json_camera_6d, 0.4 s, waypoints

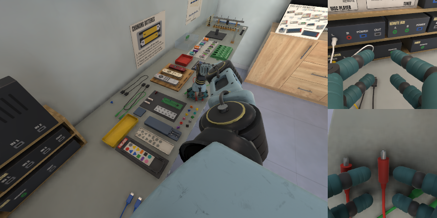R 217 -72 905, 0 66 75, -100 -7 7, 22, tips 18 -19 109, 19 19 109, -19 19 109, -19 -19 109. L -474 454 161, -66 -31 68, 72 -52 46, 20, tips 19 18 131, 19 -18 131, -19 -18 131, -19 19 131. Base. Head -54 49. Camera 1431, 0 -66 -75
{"right": {"position": [0.217, -0.072, 0.905], "rotation": [-0.099, 0.747, -0.657, -0.995, -0.074, 0.066], "gripper": 0.022, "thumb": [0.018, -0.019, 0.109], "index": [0.019, 0.019, 0.109], "middle": [-0.019, 0.019, 0.109], "ring": [-0.019, -0.019, 0.109]}, "left": {"position": [-0.474, 0.454, 0.161], "rotation": [-0.215, -0.795, -0.567, 0.716, -0.523, 0.462], "gripper": 0.020, "thumb": [0.019, 0.018, 0.131], "index": [0.019, -0.018, 0.131], "middle": [-0.019, -0.018, 0.131], "ring": [-0.019, 0.019, 0.131]}, "base": [0.000, 0.000, 0.000], "head": [-0.948, 0.850]}

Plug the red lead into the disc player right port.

{"right": {"position": [0.217, -0.070, 0.908], "rotation": [-0.100, 0.748, -0.656, -0.995, -0.073, 0.068], "gripper": 0.023, "thumb": [0.018, -0.019, 0.110], "index": [0.019, 0.019, 0.109], "middle": [-0.019, 0.019, 0.109], "ring": [-0.019, -0.019, 0.109]}, "left": {"position": [-0.473, 0.455, 0.161], "rotation": [-0.218, -0.791, -0.572, 0.705, -0.533, 0.468], "gripper": 0.019, "thumb": [0.019, 0.018, 0.131], "index": [0.019, -0.018, 0.131], "middle": [-0.019, -0.018, 0.131], "ring": [-0.019, 0.019, 0.131]}, "base": [0.001, 0.000, 0.000], "head": [-0.947, 0.850]}
